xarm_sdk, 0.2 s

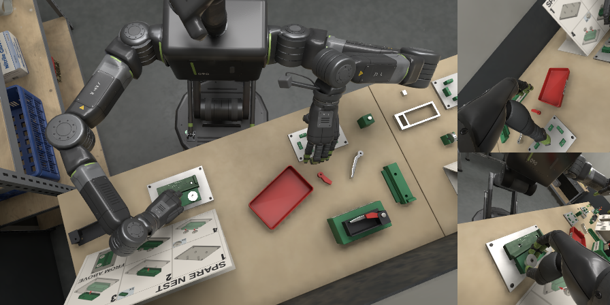R 511 -137 55, 0 0 -100, -77 63 0, 21, tips 15 28 124, 23 65 125, 6 64 125, -10 43 56, -22 42 51. L 340 254 203, 0 0 -100, -100 -2 0, 96, tips 15 12 123, 21 -106 124, 4 -106 125, -13 -107 122, -28 -104 102. Base. Camera 574 45 1009, -23 0 -97, -1 100 0
right.set_servo_cartesian([511.4, -136.8, 55.0, 180.0, -0.1, -129.3])
right.set_gripper_position(190)
right.move_thumb(14.8, 28.0, 123.9)
right.move_index(23.4, 65.0, 125.0)
right.move_middle(6.4, 64.0, 125.3)
right.move_ring(-10.2, 43.2, 55.7)
right.move_little(-21.9, 42.0, 50.8)
left.set_servo_cartesian([340.5, 254.3, 203.4, -180.0, 0.0, -89.0])
left.set_gripper_position(850)
left.move_thumb(15.0, 12.0, 123.1)
left.move_index(21.1, -105.7, 124.2)
left.move_middle(4.0, -106.2, 125.3)
left.move_ring(-12.6, -106.9, 121.5)
left.move_little(-28.2, -104.4, 102.2)
base.move(0.0, 0.0, 0.0)

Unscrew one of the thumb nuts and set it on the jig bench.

right.set_servo_cartesian([511.5, -137.0, 56.5, 179.7, -0.2, -129.2])
right.set_gripper_position(59)
right.move_thumb(15.8, 43.5, 120.0)
right.move_index(22.4, 56.4, 123.0)
right.move_middle(6.4, 56.9, 123.3)
right.move_ring(-10.2, 42.6, 55.6)
right.move_little(-21.4, 41.9, 50.7)
left.set_servo_cartesian([340.3, 254.0, 203.6, -179.9, -0.1, -89.0])
base.move(-0.1, 0.1, 0.0)
